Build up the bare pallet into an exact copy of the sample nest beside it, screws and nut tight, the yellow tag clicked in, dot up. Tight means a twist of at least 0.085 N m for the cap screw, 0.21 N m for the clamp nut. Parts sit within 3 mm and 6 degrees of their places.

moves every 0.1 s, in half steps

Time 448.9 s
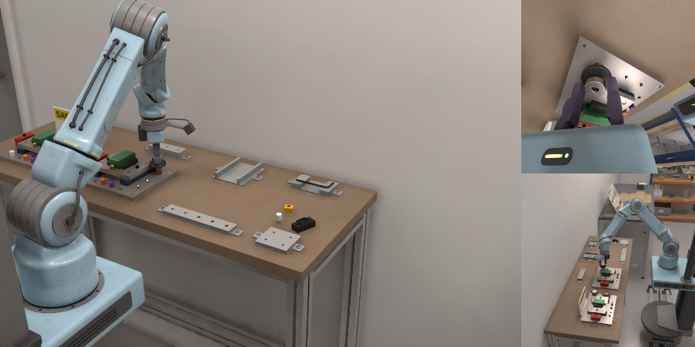C526 R430671623501600500531500405034e438568561

R513500510500396500500
R511502513498398501500
R508500510498410501500
R506500509501426502500
R502500506501456502500
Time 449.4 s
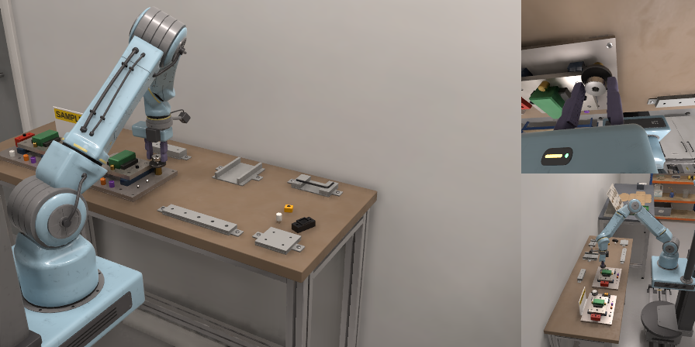C526 R432671626500600500593500463034e447573561

R501502504500486500500
hold
hold
hold
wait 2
R497500499
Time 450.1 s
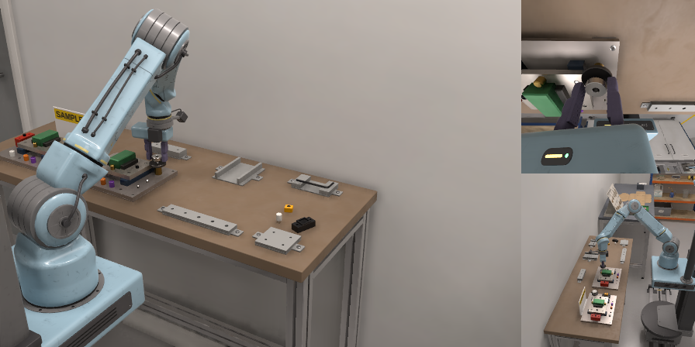C526 R432672626500600500595500469034e448574561

R494500500500500500466
hold
hold
hold
hold
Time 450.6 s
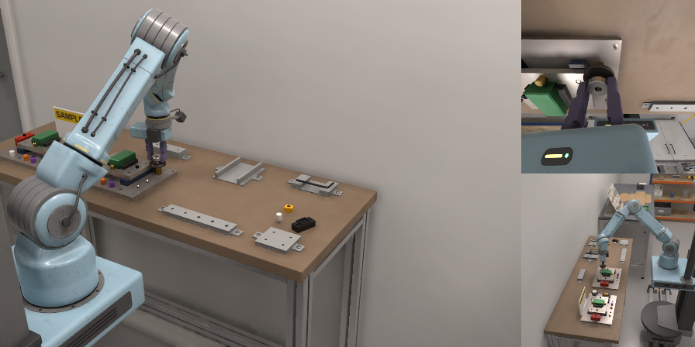C526 R431672626500600500595500469026e447574561

hold
hold
hold
R500500500500506500500
R499500496500530500500
R497500493500560500500
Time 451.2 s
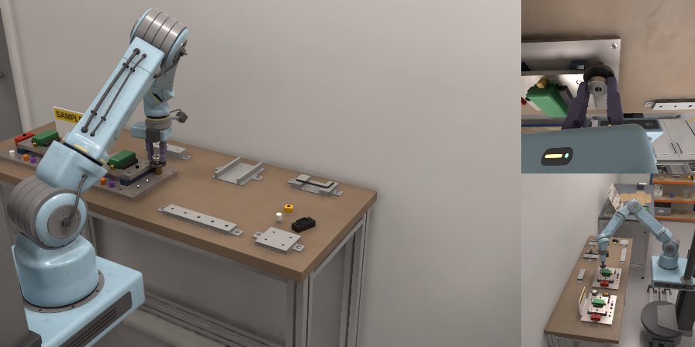C526 R431672626500600500592500460026e446573561

R494500491500586500500e480486499
R493500492500598500500
R491500493500604500500
R490500496500606500500
R488498496500606500500
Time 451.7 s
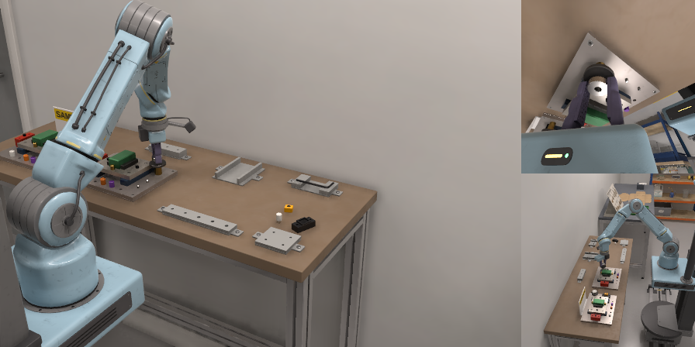C526 R429672624500600500525500403026e439569562

R487498499500606500500
R486498501500606500500
R486498503500604500500
R488498507500606500500
R488500509500604500500
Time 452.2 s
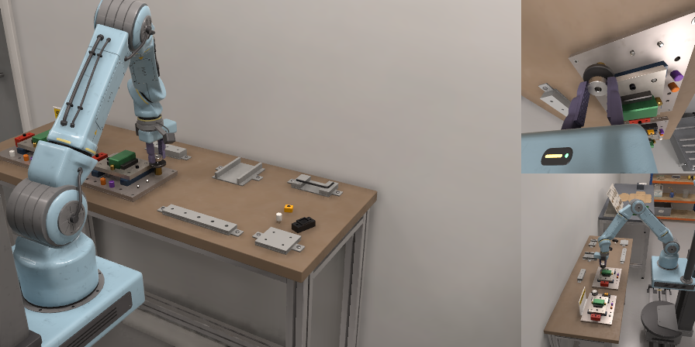C526 R426672625500600500432500427026e428566564

R491498510500604500500
R492498512500606500500
R494498511500604500500
R496500512500604500500
R498500512500604500500
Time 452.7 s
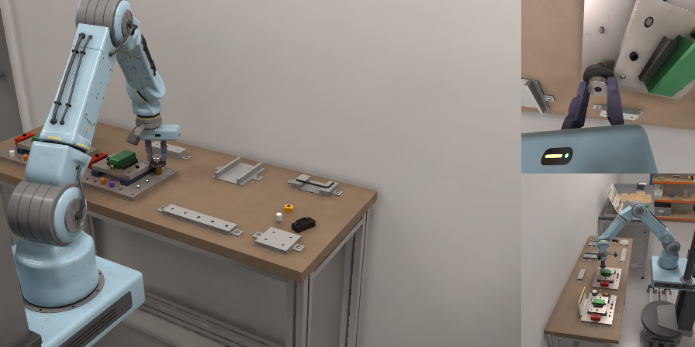C526 R425672628500600500401500517026e417566568

R500500511500606500500
R504500509500606500500
R506500509500606500500
R507500506500604500500
R509502505500604500500
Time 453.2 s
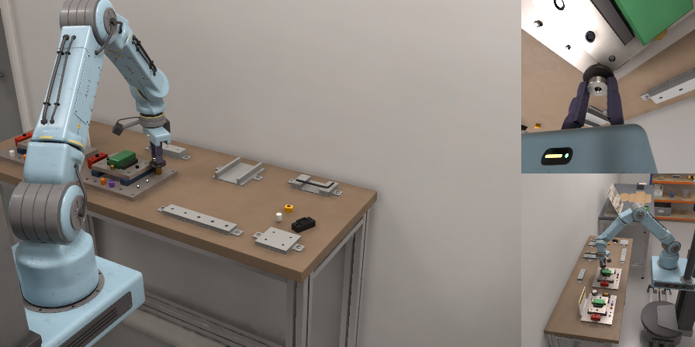C526 R427672630500600500461500592026e408567572

R510500503500606500500
R511500500500606500500
R510500498500606500500
R509502494500606500500
R508502493500606500500
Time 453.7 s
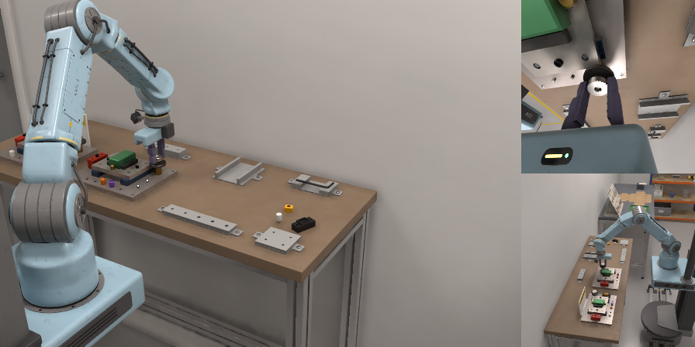C526 R430672630500600500557500582026e399570575

R507500491500604500500
R504500490500604500500
R502500488500604500500
R500500489500604500500
R497500488500602500500
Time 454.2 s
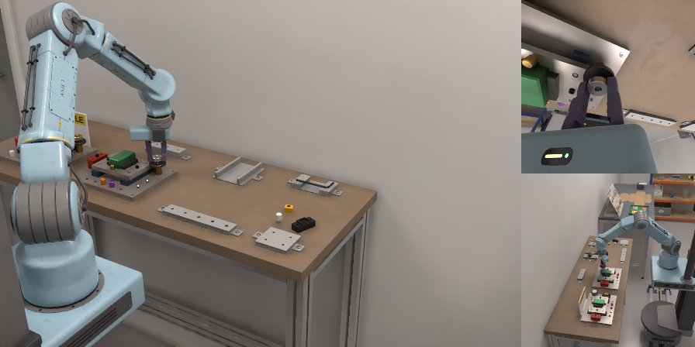C526 R431672628500600500600500507026e389573577

R496500489500592500500
R496500491500576500500
R498500494500542500500
R499500498500514500500
hold
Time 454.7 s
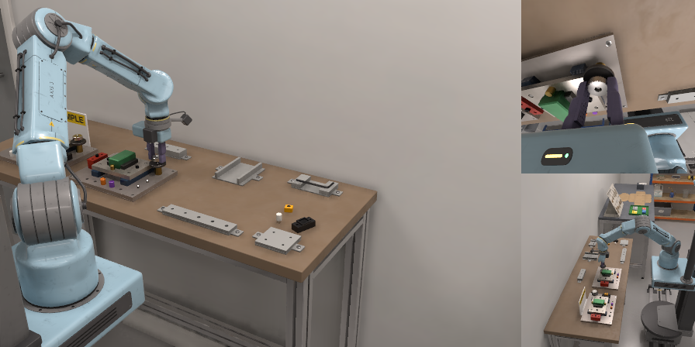C526 R431672625500600500584500445026e381576578

hold
hold
R499500498500500500514
R501500497500500500507
hold
R504500500500494500500
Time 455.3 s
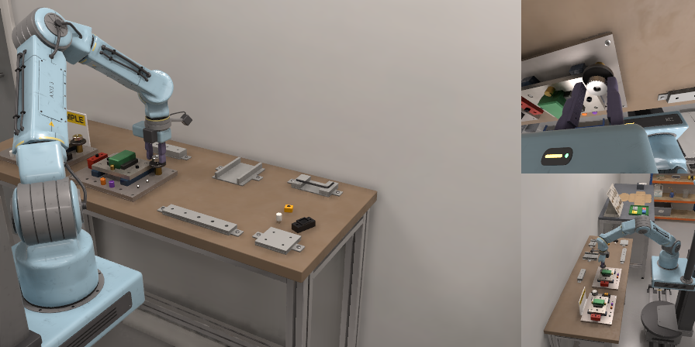C526 R431672625500600500584500445033e381576578

R505500502500468500500
R505500507500440500500
R504500511500416500500
R501500514500402500500
R500498517500396500500
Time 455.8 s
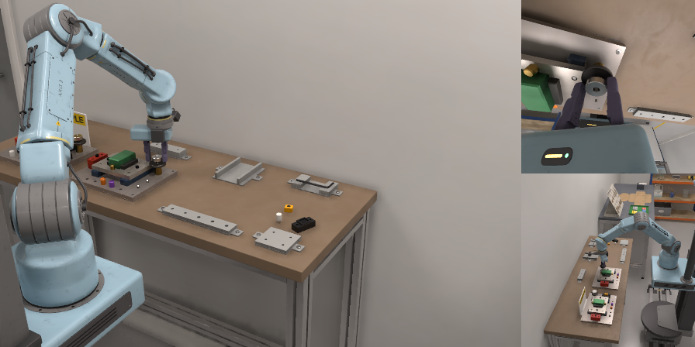C526 R432672627500600500600500493033e389573577

R496498517500394500500
R493500516500396500500
R492500512500396500500
R488498509500394500500
R488498507500396500500
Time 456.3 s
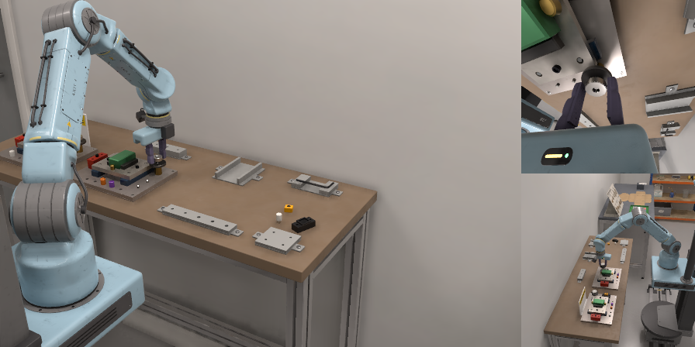C526 R430672631500600500551500586033e400570575

R485498506500396500500
R484500502500396500500
R484500498500396500500
R487500494498394501500
R488500492498396501500
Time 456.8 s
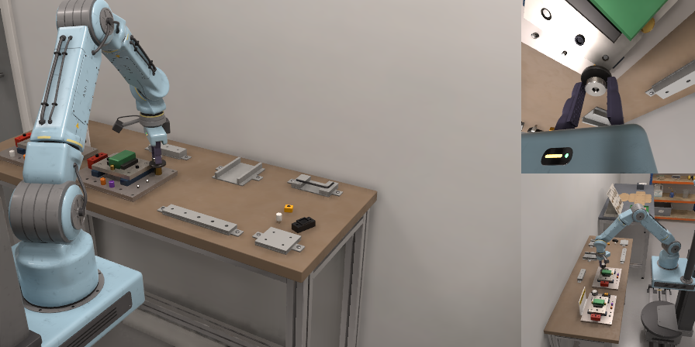C526 R426672631500600500465500594033e408568572

R487500490500396500500
R489500487500394500500
R492500486500396500500
R497500486500396500500
R499500486500396500500
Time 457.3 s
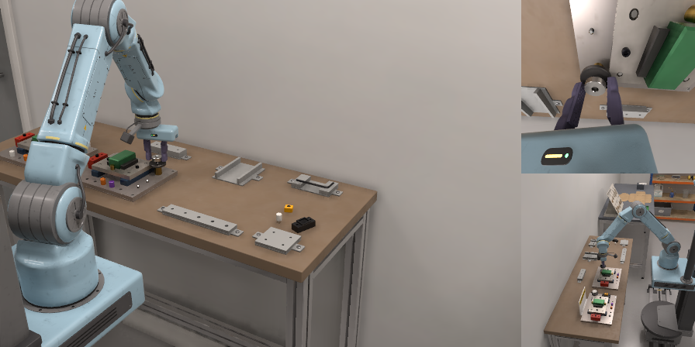C526 R424672628500600499401500512033e417566568

R500500485500394500500
R505500485500396500500
R507500484500394500500
R510500487501394502500
R513500490500396500500
